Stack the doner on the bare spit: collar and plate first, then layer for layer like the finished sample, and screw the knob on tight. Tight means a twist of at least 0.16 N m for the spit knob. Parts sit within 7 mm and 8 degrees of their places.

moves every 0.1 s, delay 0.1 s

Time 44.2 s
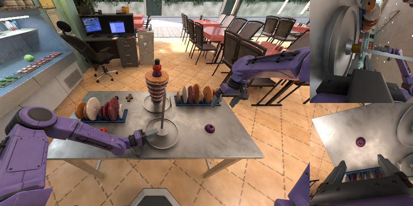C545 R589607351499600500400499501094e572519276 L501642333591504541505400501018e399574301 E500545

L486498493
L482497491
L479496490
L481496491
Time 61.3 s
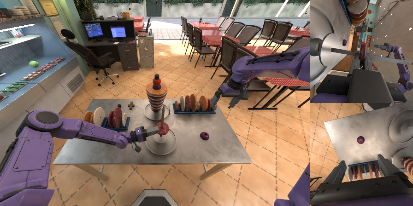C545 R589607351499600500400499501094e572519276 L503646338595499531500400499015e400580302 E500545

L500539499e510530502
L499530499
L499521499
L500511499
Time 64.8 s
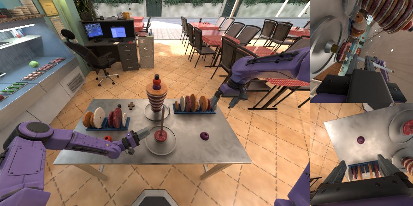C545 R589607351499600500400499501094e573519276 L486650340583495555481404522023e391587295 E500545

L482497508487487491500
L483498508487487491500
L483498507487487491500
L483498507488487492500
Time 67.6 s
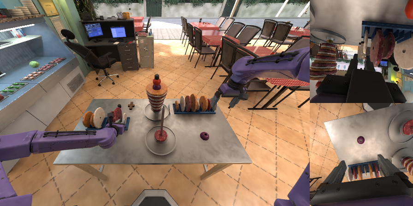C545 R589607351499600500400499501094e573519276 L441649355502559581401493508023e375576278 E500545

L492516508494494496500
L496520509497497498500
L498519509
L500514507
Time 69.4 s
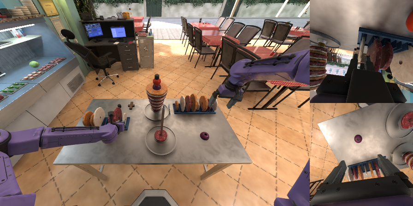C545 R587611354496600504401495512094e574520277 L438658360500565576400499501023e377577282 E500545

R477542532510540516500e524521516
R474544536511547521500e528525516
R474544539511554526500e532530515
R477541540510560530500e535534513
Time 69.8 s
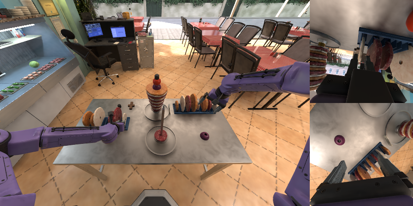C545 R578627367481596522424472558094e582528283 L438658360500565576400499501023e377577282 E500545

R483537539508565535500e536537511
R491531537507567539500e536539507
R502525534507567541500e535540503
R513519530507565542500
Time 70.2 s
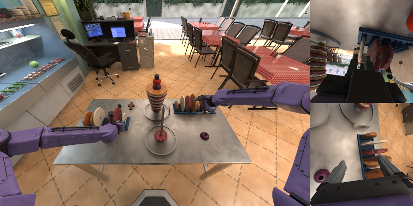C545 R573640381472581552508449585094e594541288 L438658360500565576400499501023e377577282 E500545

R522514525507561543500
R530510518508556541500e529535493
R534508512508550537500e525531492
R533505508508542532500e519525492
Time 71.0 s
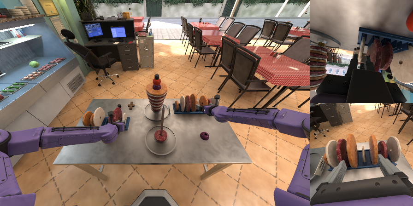C545 R592648391499553585600497503094e611563284 L438658360500565576400499501023e377577282 E500545

R502500500
hold
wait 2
R500500500500500500495
hold
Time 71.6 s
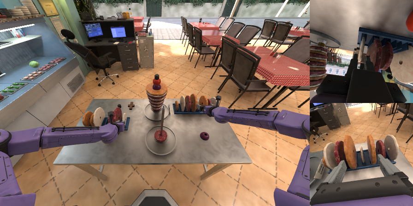C545 R593648391501553585600500500094e612564284 L438658360500565576400499501023e377577282 E500545

hold
hold
R500501501500500500476
R500502502
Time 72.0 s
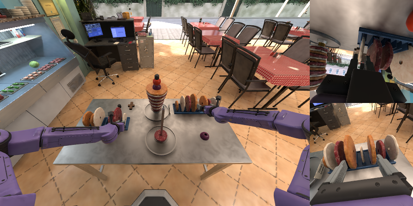C545 R593648391501553585600500499089e612564284 L438658360500565576400499501023e377577282 E500545

R500504503500500500470
R500507504
R500510506500500500489
R499515509
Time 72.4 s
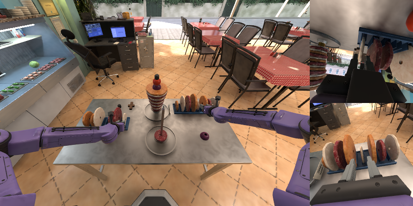C545 R593649392501553585600500499035e611565285 L438658360500565576400499501023e377577282 E500545

R499517512
R499521514
R500522514
R500520512
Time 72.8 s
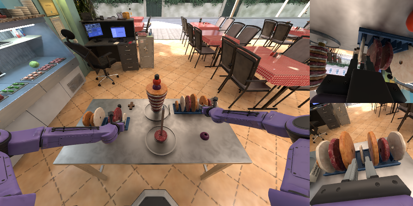C545 R593656396500553585600500500025e609571289 L438658360500565576400499501023e377577282 E500545

R500515509
R500509506
R500505503
hold
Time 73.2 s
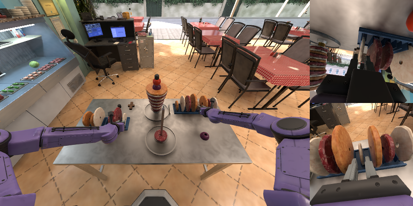C545 R593662400500553585600500500025e606578292 L438658360500565576400499501023e377577282 E500545

hold
hold
R501501501500500500503
R501502503500500500496
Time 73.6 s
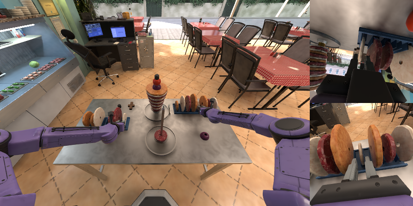C545 R593663401500553585600500500025e606578292 L438658360500565576400499501023e377577282 E500545

R500504507
R500506512
R500509515
R500510516
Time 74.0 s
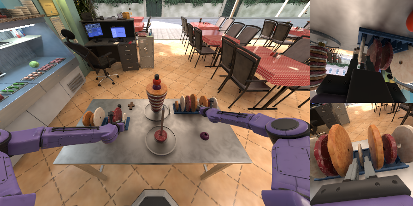C545 R593664403500553585600500500021e604581293 L438658360500565576400499501023e377577282 E500545

R500508512
R500505508
R500502504
hold
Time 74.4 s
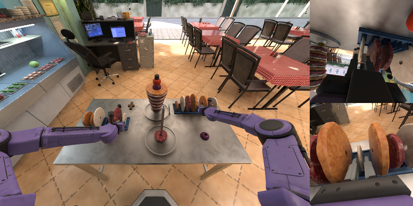C545 R593667408500553585600500500021e601586296 L438658360500565576400499501023e377577282 E500545

R500500500
R500500500500500500495
hold
R500500500500500500495
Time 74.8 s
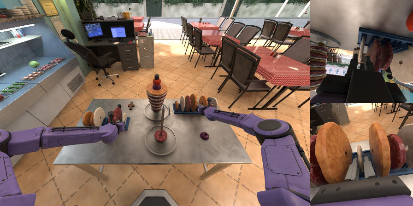C545 R593667409500553585600500500016e600586296 L438658360500565576400499501023e377577282 E500545

hold
R500500499500500500497
hold
hold
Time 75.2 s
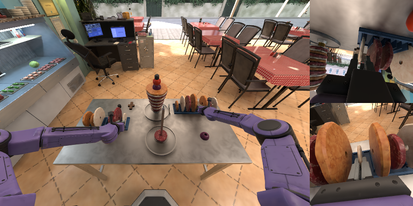C545 R593667409500553585600500500009e600586296 L438658360500565576400499501023e377577282 E500545

hold
R500498500500500500497
R500496500500500500504
R501489499
R501482497
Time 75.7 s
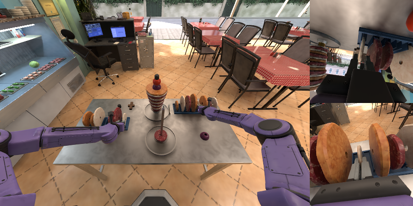C545 R593667408500553585600500500009e600586296 L438658360500565576400499501023e377577282 E500545

R500474495
R500468492501499499500
R500464486503497498500
R500462480505495497500e521470479
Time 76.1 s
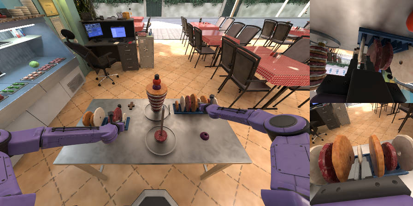C545 R593657406500552585600499500009e603578295 L438658360500565576400499501023e377577282 E500545

R500460474506494495500e525473473
R499459470507493494500e528477466
R497461469508492494500e529485462
R494464471509490494500e527493462
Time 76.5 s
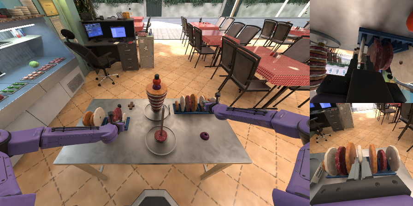C545 R593642396497545589599492508009e612567285 L438658360500565576400499501023e377577282 E500545

R488470476510489493500
R483474480512488492500
R478476483513488491500
R475477484513487491500
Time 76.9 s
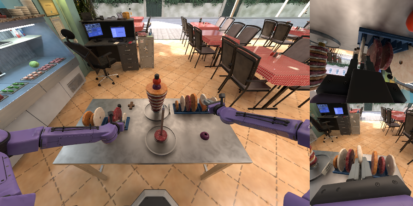C545 R588630387488534593596481519009e621565272 L438657360500565576400499501023e377577282 E500545

R474478485513487491500
R475480485513487491500
R476481485513487491500
R476482485513488491500
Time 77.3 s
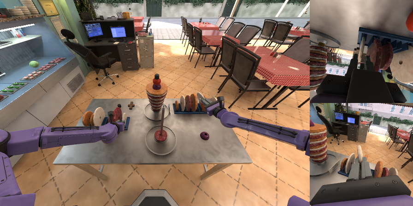C545 R579622382476521595589466530009e625570265 L438657360500565576400499501023e377577282 E500545

R475482485513488491500
R475481485513487491500
R475482484512487491500
R476482484512487491500
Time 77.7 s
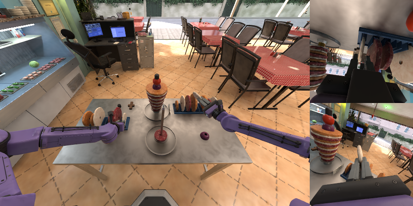C545 R570616376463509592578450537009e627573260 L438657360500565576400499501023e377577282 E500545

R475482483513487491500
R475481483513487491500
R475482482513487491500
R475481483512487491500
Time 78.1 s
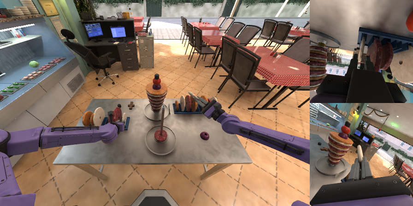C545 R560609370448500586565435539009e628575257 L438657360500565576400499501023e377577282 E500545

R476481483512488491500
R475481482513488491500
R476482482513488491500
R476482482513487491500
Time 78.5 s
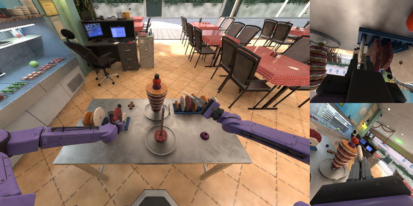C545 R551602363435494576550422537009e629575255 L438657360500565576400499501023e377577282 E500545

R475482482512487491500
R475482482512487491500
R475482482513487491500
R475482481513487491500
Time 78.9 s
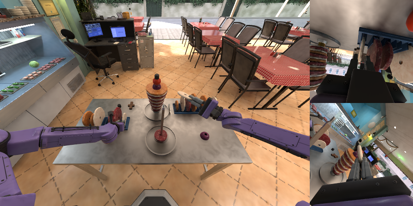C545 R543596358424492565536412531009e628573256 L438657360500565576400499501023e377577282 E500545

R475482481513487491500
R475483481512487491500
R476484482512488491500
R476486482512488491500
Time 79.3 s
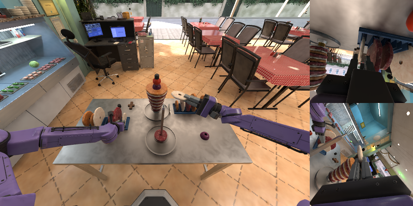C545 R533589350413492548519404519009e627569257 L438657360500565576400499501023e377577282 E500545

R476489483511489492500e493480511
R475492484510490492500e490477513
R474498484509491494500e489479514
R473504484507492495500e490487514
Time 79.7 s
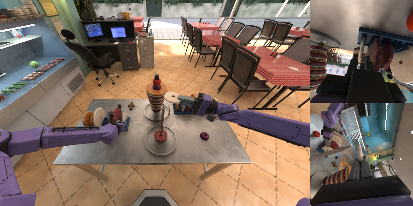C545 R523585343406497535506400507009e625562261 L438658360500565576400499501023e377577282 E500545

R475506486505494496500
R480506488504496497500
R488505492503498498500
R494503495
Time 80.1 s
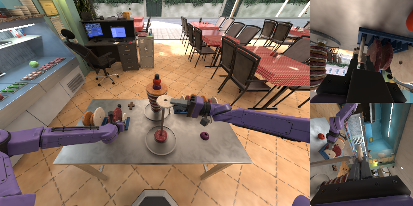C545 R515587338404499528501400501009e622558266 L438658360500565576400499501023e377577282 E500545

hold
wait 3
R500500500
R500503499
R500506499
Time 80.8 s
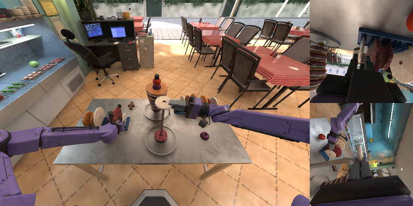C545 R514588338404499527501400500009e622558267 L438658360500565576400499501023e377577282 E500545

R500511499
R500515499
R499519500
R499521500
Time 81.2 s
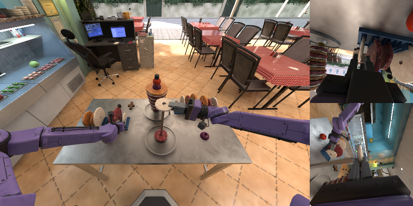C545 R514592337404499527501400500009e622560268 L438658360500565576400499501023e377577282 E500545

R499523501
R500524501e499512508
R500527500e499513509
R501531500e498515510
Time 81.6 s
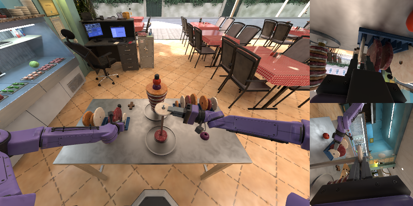C545 R513600338404499527501400500009e621563271 L438658360500565576400499501023e377577282 E500545

R500537499e496515513
R500541499e494518514
R499543499e493519515
R500544500e491520516
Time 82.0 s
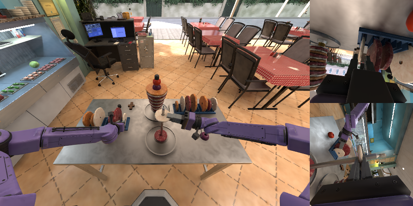C545 R513614337404499527501400500009e619569275 L438658360500565576400499501023e377577282 E500545

R500544500e491520516
R500544499e490523515
R499544498e489523515 Le500502500
R500545499e488524514
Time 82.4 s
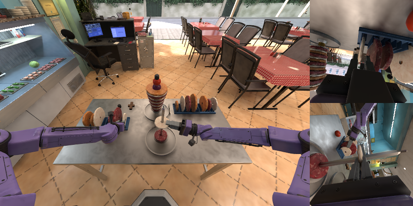C545 R513630337404499527501400500009e616577281 L438658360500565576400499501023e377577282 E500545

R501544499e487525513
R501545499e487525512
R501543499e486525511
R500538500e486523509
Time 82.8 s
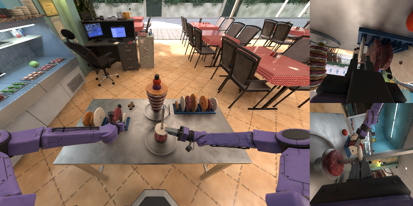C545 R513647337404499527501400500009e611586287 L438658360500565576400499501023e377578282 E500545

R500528500e489518506
R500520500
R500512500
R500506501
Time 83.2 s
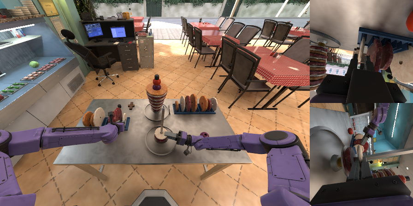C545 R513659337404499527501400500009e607594289 L438658360500565576400499501023e377578282 E500545

R500502500
hold
hold
hold
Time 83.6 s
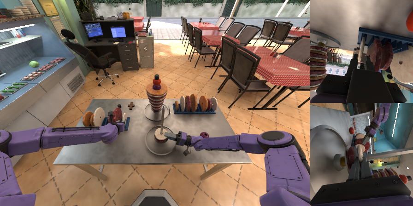C545 R513660337404499527501400500009e606595290 L438658360500565576400499501023e377578282 E500545

R500498500500500500514
R500497500500500500508
R501497500
hold
R502499500
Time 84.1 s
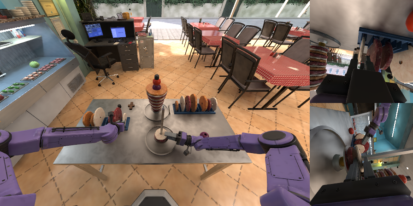C545 R513660337404499527501400500017e607594290 L438658360500565576400499501023e377578282 E500545

R504499498
R510499496
R514500496
R517500496
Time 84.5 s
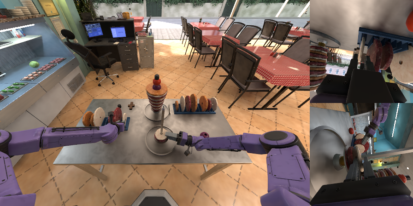C545 R515659337404499527501400500017e608593289 L438658360500565576400499501023e377578282 E500545

R516500496
R513500497
R508500498
hold
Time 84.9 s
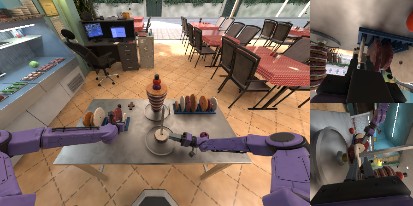C545 R521660335404500527501400500017e610592287 L438658360500565576400499501023e377578282 E500545

hold
hold
R501498500
R502496501499501501504
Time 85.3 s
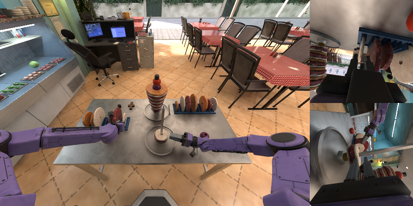C545 R522660335404499527501400500017e610592286 L438658360500565576400499501023e377578282 E500545

R505491503496504503500e507498493
R507487505493507505504e511497489
R510482506490509506500e514494485
R512479508489511507503
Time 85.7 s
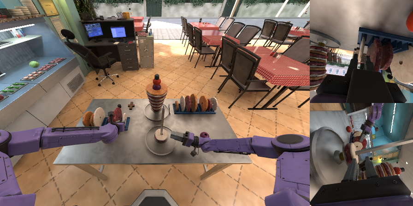C545 R524656336406497533505400506025e613591284 L438658360500565576400499501023e377577282 E500545

R513479511488512508500
R512483513488513508500
R509488516487513509500
R507493518487513509500
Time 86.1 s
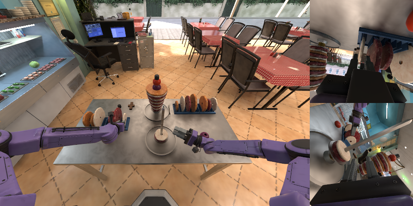C545 R528649341412495548517403520028e617588279 L438658360500565576400499501023e377578282 E500545

R506497520487513508500
R506499522487513508500
R506500522487513508500
R506500522487513508500
